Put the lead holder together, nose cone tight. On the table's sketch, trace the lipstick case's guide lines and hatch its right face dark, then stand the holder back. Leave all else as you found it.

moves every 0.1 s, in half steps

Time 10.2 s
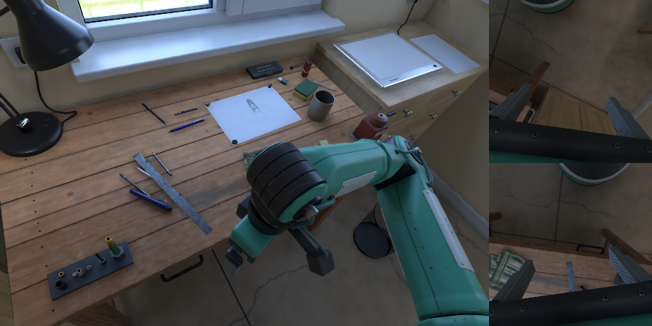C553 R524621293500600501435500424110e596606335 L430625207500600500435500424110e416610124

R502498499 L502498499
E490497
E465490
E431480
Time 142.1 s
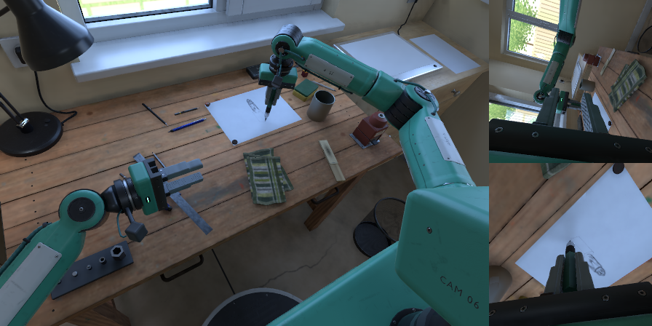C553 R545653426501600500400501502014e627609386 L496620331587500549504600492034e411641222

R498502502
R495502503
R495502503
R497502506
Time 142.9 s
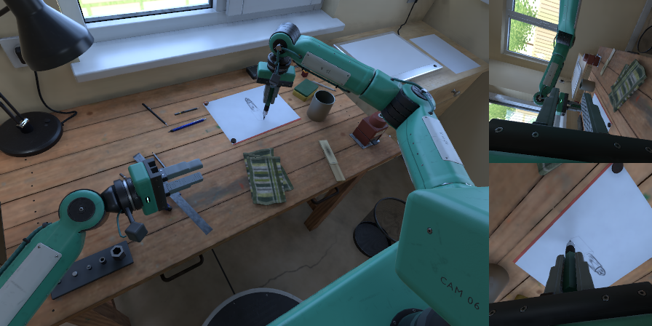C553 R543653428501600500400501502014e625608386 L496620331587500549504600492034e411641222

R497502506
R497502504
R497502504
R497502504
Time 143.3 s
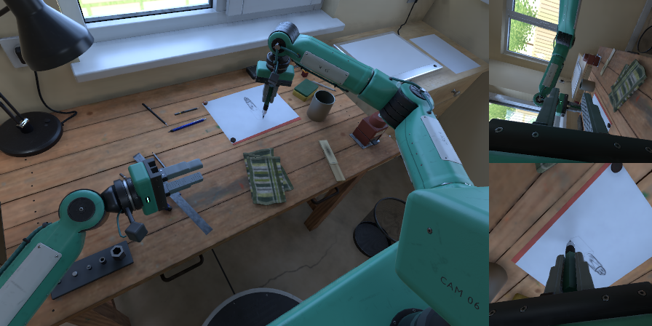C553 R542653429501600500400501502014e624608386 L496620331587500549504600492034e411641222

R497500506
R497500506
R499500506
R499500504
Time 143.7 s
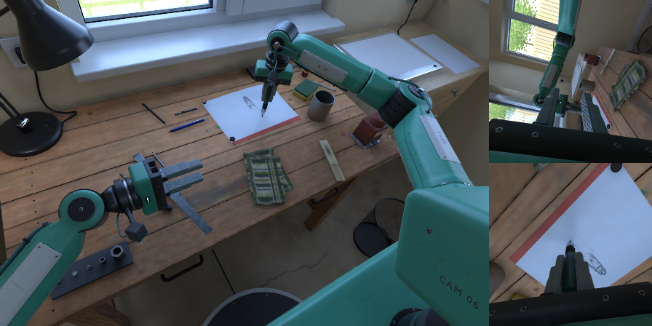C553 R542653430501600500400501502014e623608386 L496620331587500549504600492034e411641222

R499500504
R497500504
R497500504
R497500504
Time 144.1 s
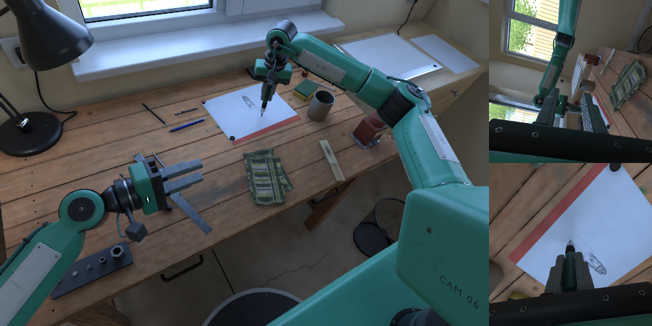C553 R541653431501600500400501502014e622608386 L496620331587500549504600492034e411641222

R497500504
R497500504
R497500504
R497500504
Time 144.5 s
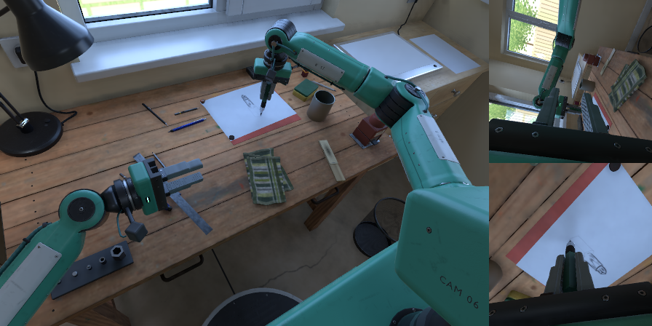C553 R541653432501600500400501502014e621608386 L496620331587500549504600492034e411641222

R499500506
R499500506
R499500504
R497500504
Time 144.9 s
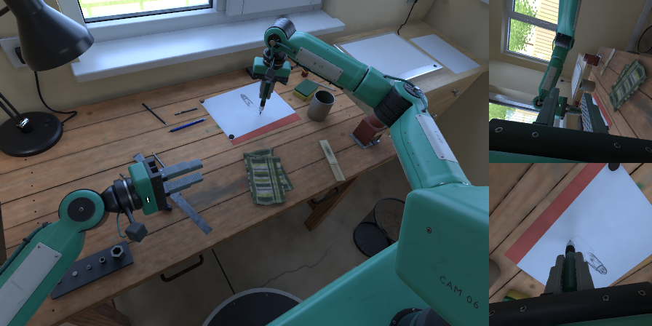C553 R540653434501600500400501502014e620608387 L496620331587500549504600492034e411641222

R497500504
R497500504
R497500504
R497500506
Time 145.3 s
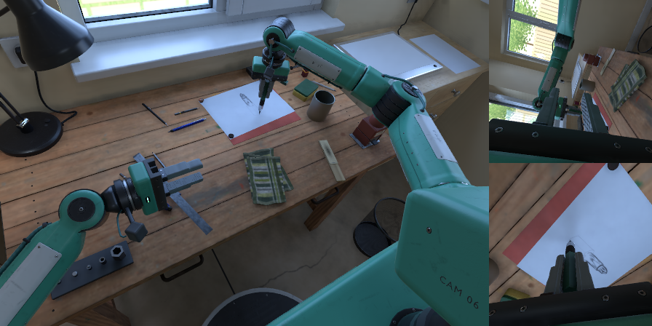C553 R539653435501600500400501502014e619608387 L496620331587500549504600492034e411641222

R497500506
R499500504
R499500504
hold
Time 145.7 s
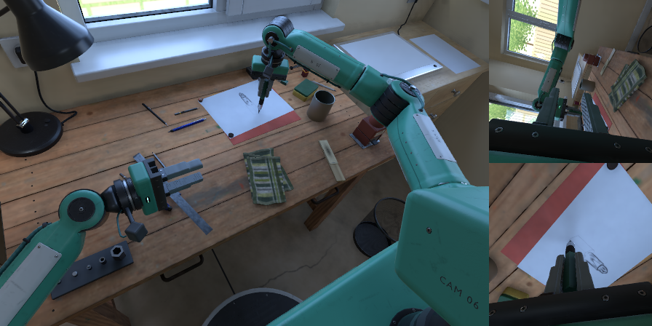C553 R539653436501600500400501502014e617608387 L496620331587500549504600492034e411641222

hold
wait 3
R502498500 L501502504502500502500
R502494500 L502504512501500506505
R502490500 L505506519502502510500
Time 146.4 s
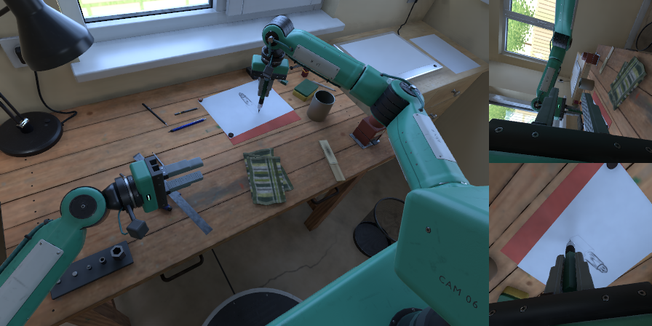C553 R539653436501600500400501502014e617607387 L496621333587502549501600493039e411641223

R502488498 L507508523504502513500
R502488498 L506512527504502517500
R500488498 L507516531503502521503
L508518540505504523500
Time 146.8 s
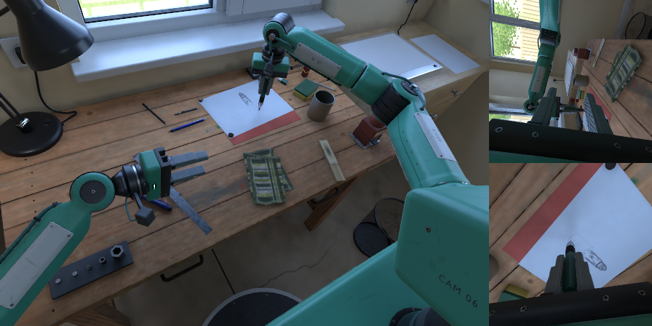C553 R539651436500600501400500502014e617606387 L498624340587512548488599496042e411639231

L507522546506504525503
R502498498 L509522550506504527500
L509520548504504527503
L507518548504504527500e503476559
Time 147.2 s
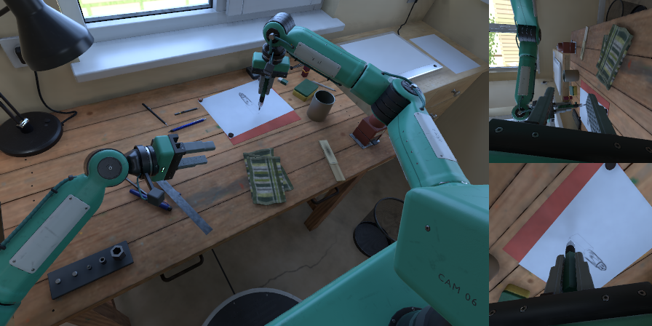C553 R539651436501600501400501502014e617606387 L499629351585527545469595501048e411637244

L507520548506502527504
L507520550506502527500
L505520549506504527503
L505518549506504527500
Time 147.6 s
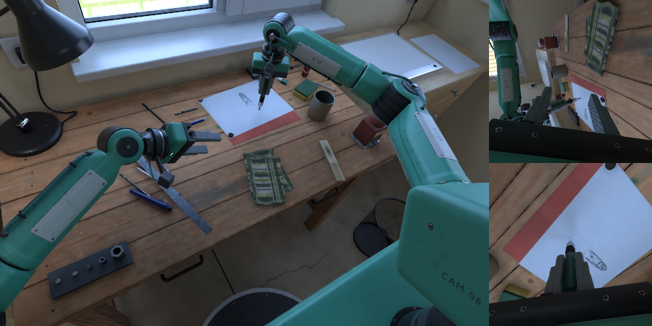C553 R539651436501600501400501502014e618606387 L501633362580541545451587507055e413632257

L507518548506504527503
L507520548506504527500
L505520547506502527504
L505520549506502527500e516472555
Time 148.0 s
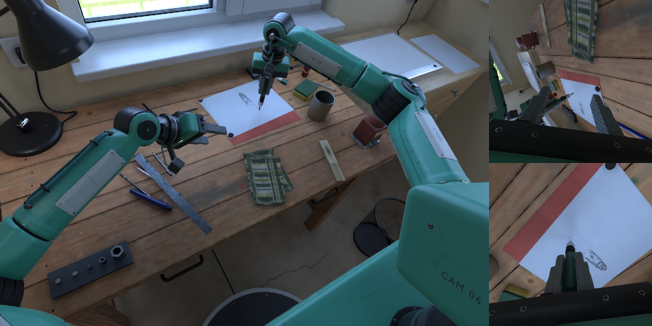C553 R539651436501600501400501502014e618606387 L502638373571554545435575513062e417628268

L504518551506504527503
L503520549506504527500
L503518547506504527503
L505520547506504527500
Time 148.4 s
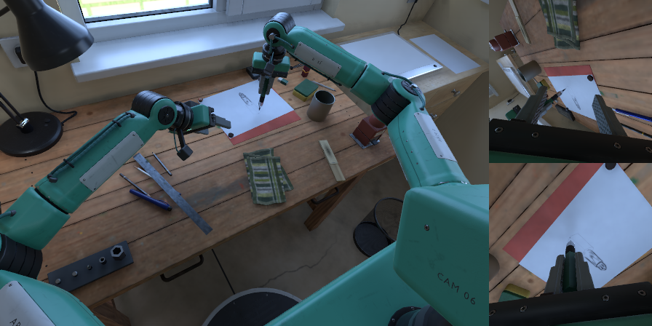C553 R539651436500600501400500502014e618606387 L503643384561565545422560518068e421623279

L507516550506502527504
L505518549506502527500
L503516549506504527503
L501516549506504525500
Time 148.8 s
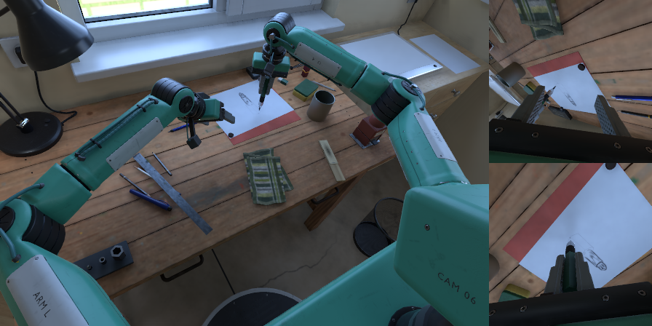C553 R539651436500600501400500502014e618606387 L505647395549574547413543523075e428618290

L501516549506504525500e536476546
L504522551507502523500
L510526552505502521500
L514532553503502519500
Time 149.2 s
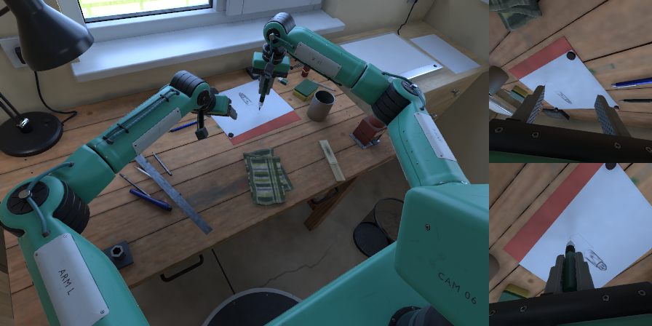C553 R539651436500600501400500502014e618606387 L506653407537579548408527527075e437614299

L514532553506502517503
L514534553506502515500
L512534552504502515500
L514532553504502517500
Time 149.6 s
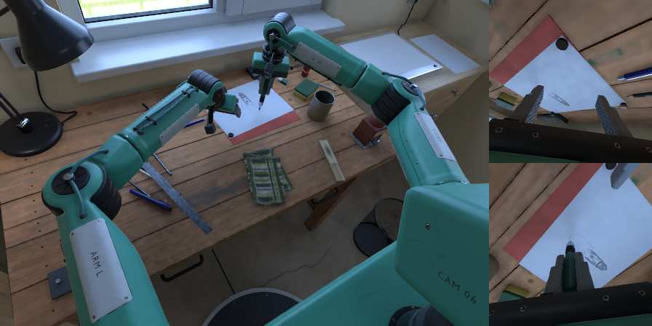C553 R539651436500600500400500502014e618606387 L509660419529582550406515529078e448615308

L515534551506502517500
L513532546504502513500
L510526540504500511505
L507520531502500510500
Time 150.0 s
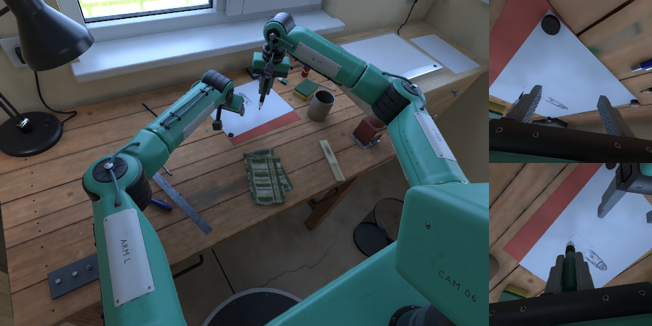C553 R539651436500600500400500502014e618606387 L512667429522583552405505531083e460616315

L506516527503500509500
L505512521503500507500
L504508513503500505500
L501502504502500502500
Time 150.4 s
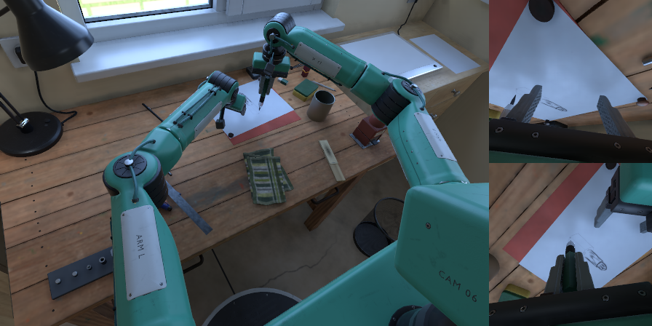C553 R539651436500600500400500502014e618606387 L514670433518583553405501531083e468617318

L500498500500500502503
hold
L501498496500500500495
L499498496
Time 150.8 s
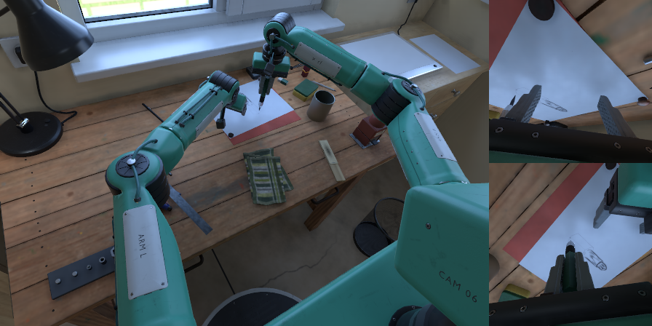C553 R539651436500600500400500502014e618606387 L514670433518583553405500531080e469617318

hold
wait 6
R499496496 L499496496
hold
hold
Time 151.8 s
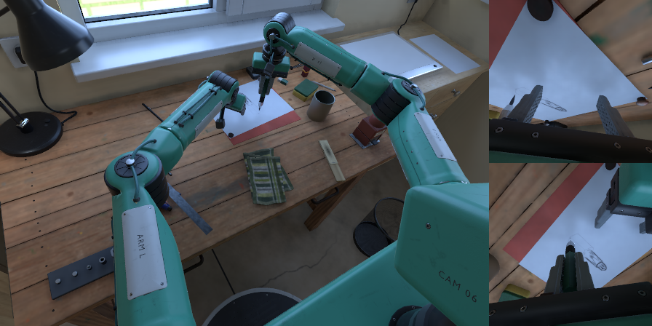C553 R539651436500600500400500502014e618606387 L513670433518583553405500531080e468617318

L501498496
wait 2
L499500496
L499504496e506500503
Re494494501 L498506498
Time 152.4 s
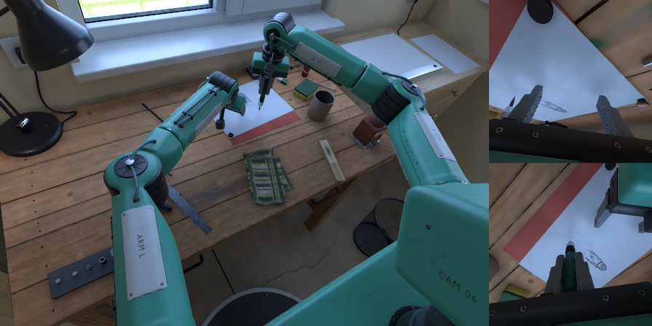C553 R539651436500600500400500502014e618606387 L513670433518583553405500531080e468617318

L500504498
L500504498
L498502498
L501504496
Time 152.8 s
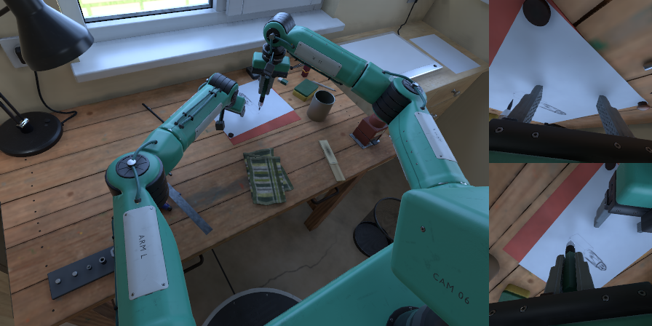C553 R539650436500600500400500502014e618605387 L513672433518583553405500531080e468618318

L501504496
hold
L501500496500500500497
L501500496500500500496
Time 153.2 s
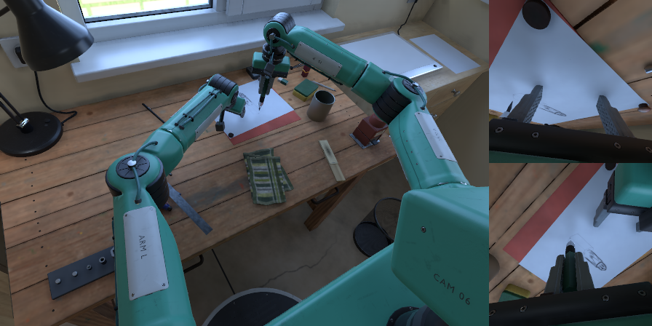C553 R539650436500600500400500502014e618605387 L513672433518583553405500531079e468618318

hold
L498500498500500500503
hold
hold
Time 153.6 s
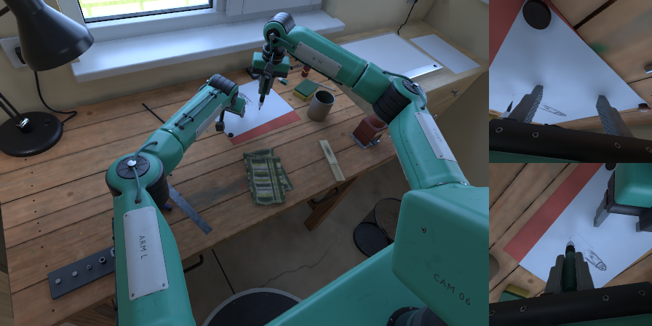C553 R539650436500600500400500502014e618605387 L513672433518583553405500531079e468618318

hold
hold
L498502498
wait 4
L498504498
hold
hold
L499504496500500500500
hold
hold
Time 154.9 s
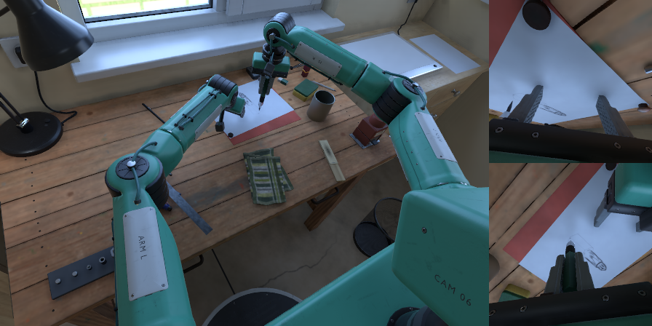C553 R539651436500600500400500502014e618605387 L513672433518583553405500531079e468618318

L501504496
L501504494
L503504492500502500500
L503504490
L506504489498502500500
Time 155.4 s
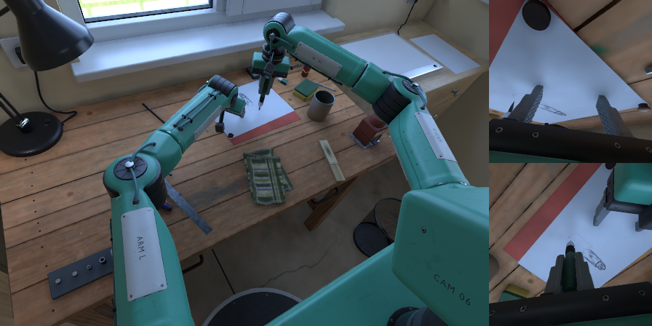C553 R539651436500600500400500502014e618605387 L514672432518582554405500532079e467619318

L506504489498502500500
L506504489
L506504489498502500500
L506504489
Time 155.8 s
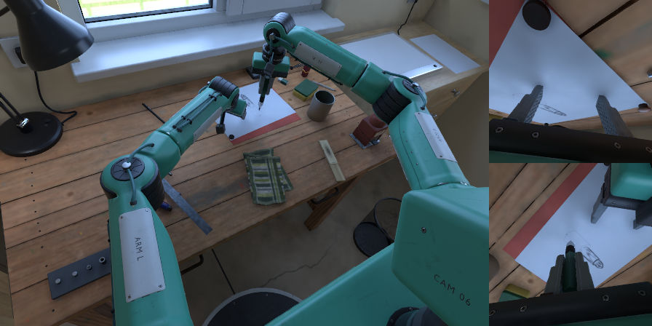C553 R539650436500600500400500502014e618605387 L515672431519583553406500533079e466619317

L505504491500502500500
L505504491500502500500
L505504493498502500500
hold
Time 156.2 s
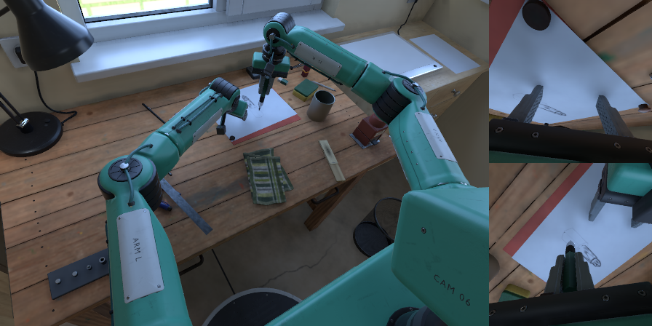C553 R539650436500600501400500502014e618605387 L516672430519583553406500534079e465619317

hold
hold
L501504496
hold
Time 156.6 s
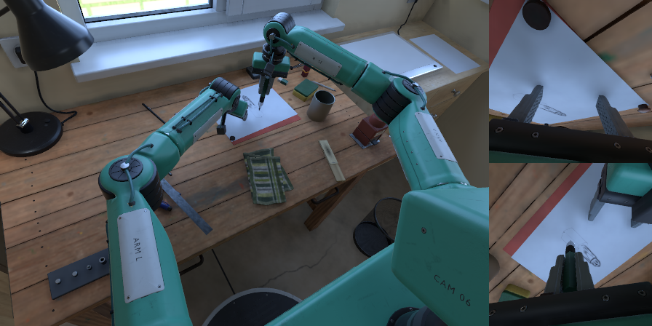C553 R539650436500600501400500502014e618605387 L516672430519583553406500535079e466619317

hold
hold
hold
hold
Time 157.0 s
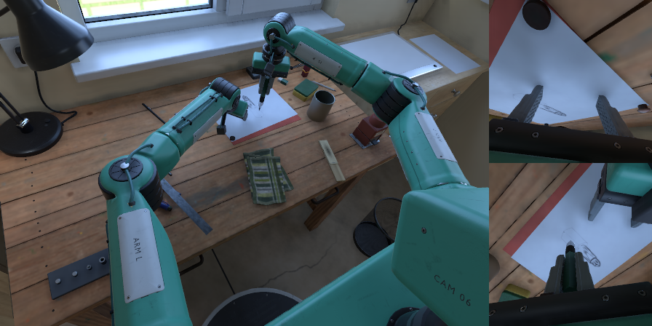C553 R539650436500600500400500502014e618605387 L516672430519583553406500535079e466619317

hold
hold
hold
hold
hold
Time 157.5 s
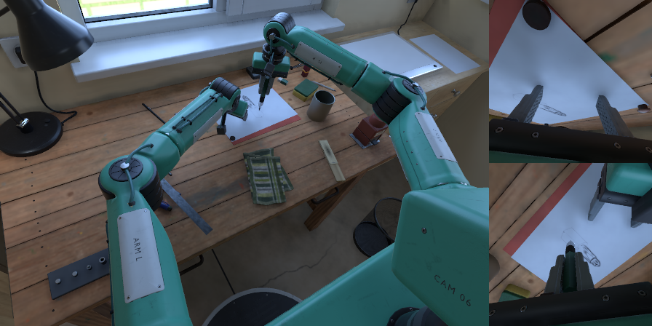C553 R539650436500600501400500502014e618605387 L516672430519583553406500535079e466619317

hold
hold
hold
hold
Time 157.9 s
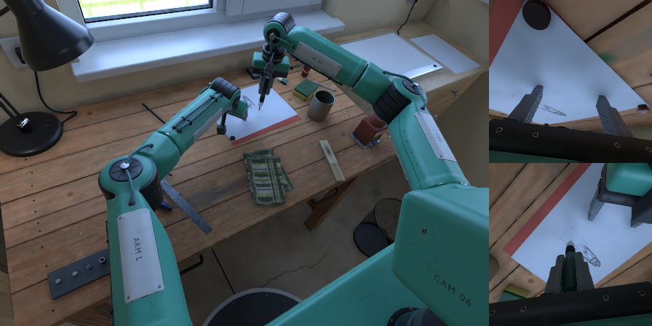C553 R539650436500600501400500502014e618605387 L516672430519583553406500535079e466619317

hold
hold
hold
hold
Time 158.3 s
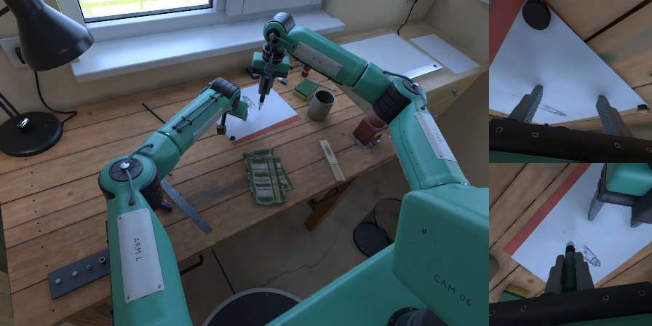C553 R539650436500600501400500502014e618605387 L516672430519583553406500535079e466619317

hold
hold
hold
hold
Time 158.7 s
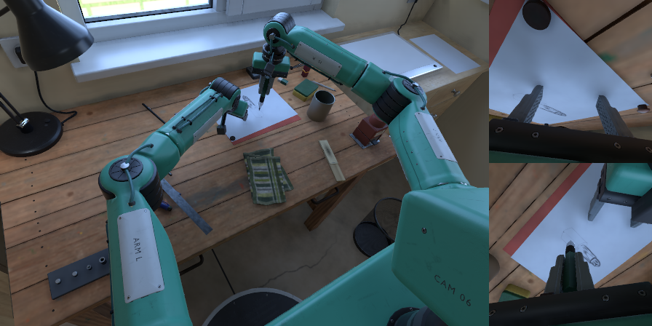C553 R539650436500600501400500502014e618605387 L516672430520583553406500535079e466619317

hold
hold
hold
hold
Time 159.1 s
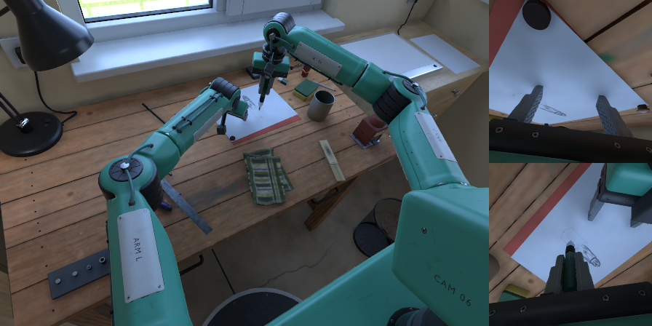C553 R539650436500600501400500502014e618605387 L516672430520583553406500535079e466619317

L501504494
L501504492500502500500
L503504492
L505504491
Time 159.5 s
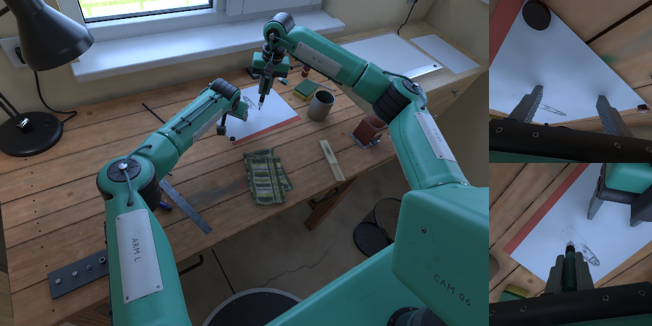C553 R539650436500600500400500502014e618605387 L516672429520582553406500535079e465619317

L505504491498502500500
L505504491498504500500
L506504489
L508504489
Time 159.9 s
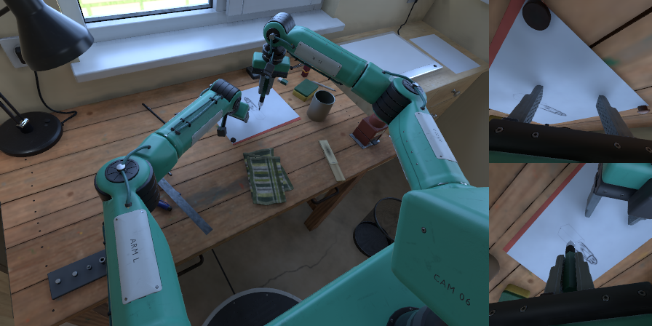C553 R539650436500600500400500502014e618605387 L517672428521583552407500537079e464619316

L506504489500502500500
L505504491500504500500
L503504492
L503504492
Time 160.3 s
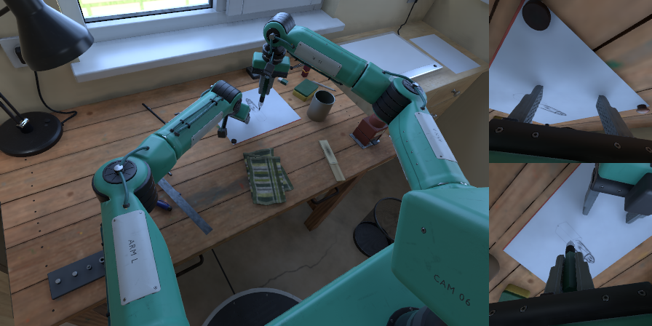C553 R539650436500600500400500502014e618605387 L518672427522582552408500538079e463619316

hold
hold
hold
L501506496
hold
L501508496
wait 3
R498500498
R498502500 L500508498
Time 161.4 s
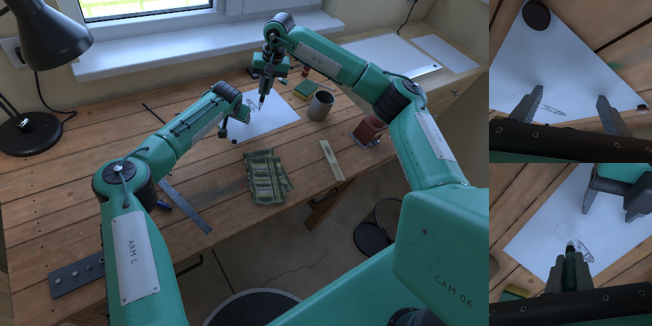C553 R539651436500600501400500502014e618605387 L518672426522582553408500538079e463620316

R498502500
R498502500
R496504499
R496504501
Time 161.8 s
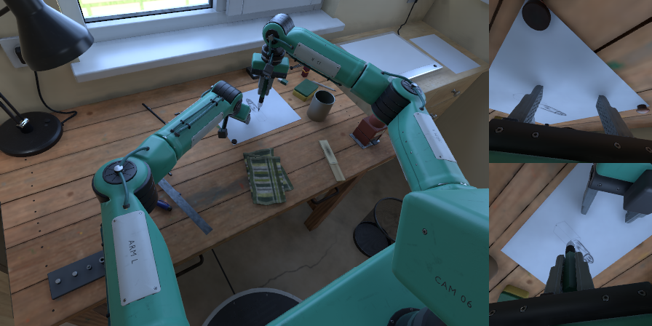C553 R538652436500600500400500502014e617606387 L518672426522582552408500538079e463620316

R498502502
R498502500
hold
hold
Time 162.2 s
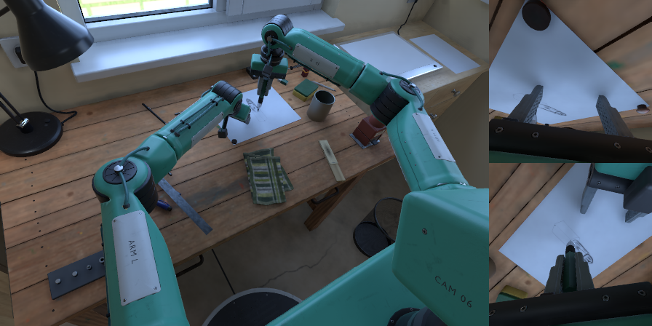C553 R538653437500600501400500502014e616606387 L519672426522582552408500538079e463620316

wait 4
R498500498
hold
R498502498
R500500498
hold
R501498496
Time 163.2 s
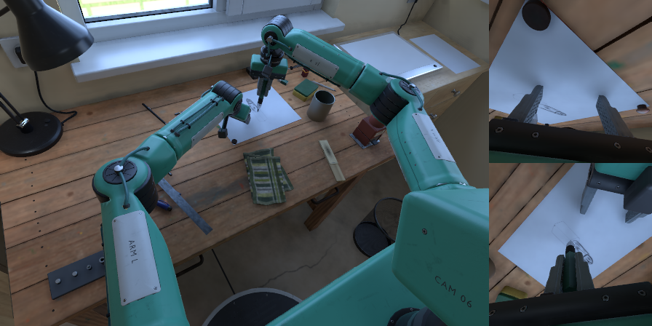C553 R538653437500600501400500502014e616606387 L519672426522582553408500538079e463620316

R501498492
R503498492
R505498495
R503498494
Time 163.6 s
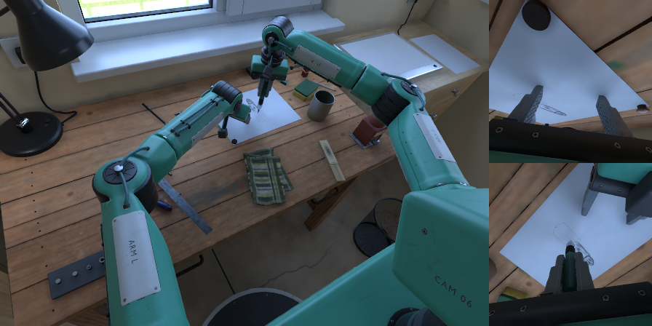C553 R539653436500600501400500502014e618607387 L519672426522582553408500538079e463620316

R503500492
R503500492
R503498492
R501498494
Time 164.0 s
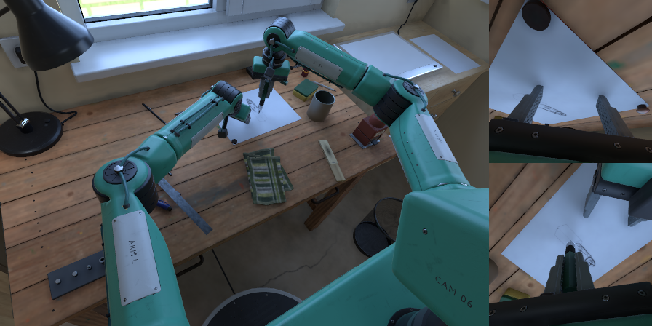C553 R539653434500600501400500502014e619607387 L519672426522582553408500538079e463620316

R501498494
R501498492
R503498492
R503498492
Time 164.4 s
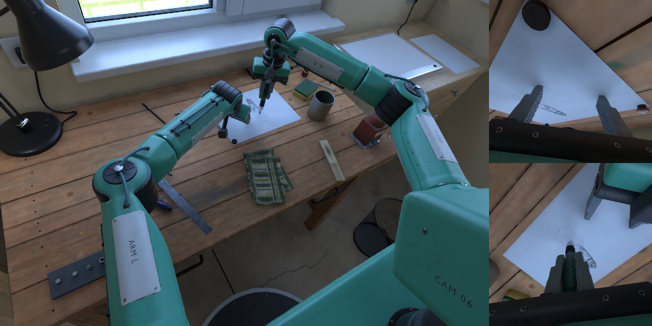C553 R540653433500600501400500502014e620607387 L519672426522582553408500538079e463620316

hold
R501498496
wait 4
R500498498
hold
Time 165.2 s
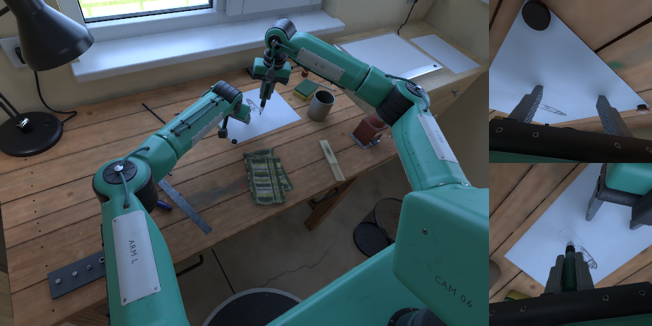C553 R540653433500600501400500502014e621607387 L519672426522582553408500538079e463620316

R501498496
R503498496
hold
hold
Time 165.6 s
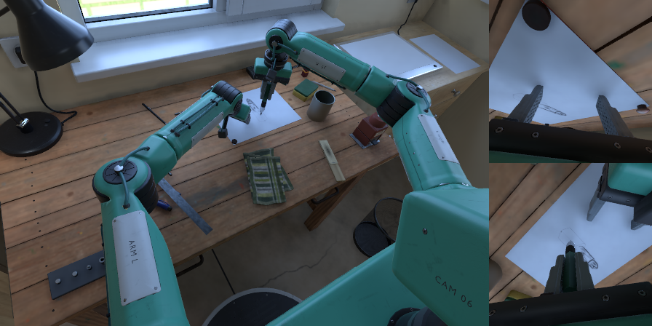C553 R541653433500600501400500502014e621607387 L519672426522582553408500538079e463620316

hold
R501498496
R501500496
R501500496
R501500496
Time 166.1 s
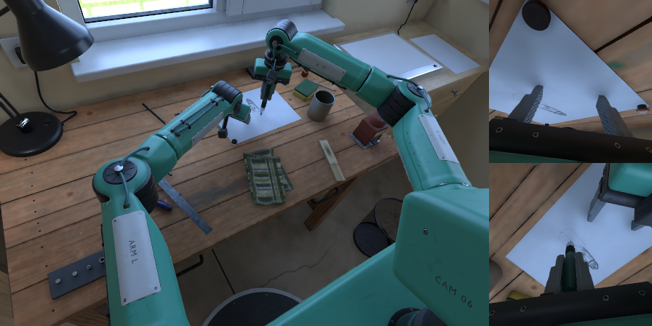C553 R541653432500600501400500502014e622607387 L519672426522582553408500538079e463620316

R501500494
R503500494
R503500494
R503500494
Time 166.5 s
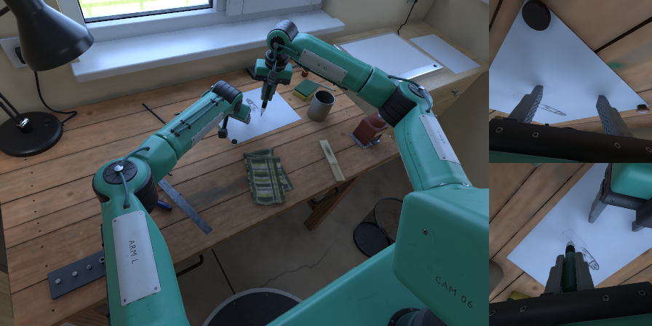C553 R542653431500600501400500502014e623607386 L519672426522582553408500538079e463620316

R503502494
R503500494
R503500492
hold
